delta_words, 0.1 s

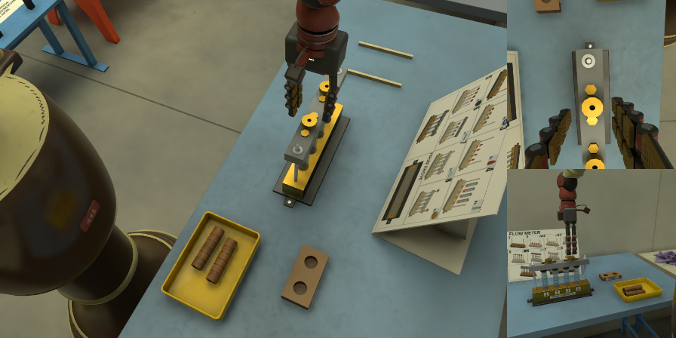R 73 609 505, 1 100 0, -90 0 44, 52. Camera 1668, -6 86 52, 100 7 0

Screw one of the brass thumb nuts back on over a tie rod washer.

R down 3 tipaway 0
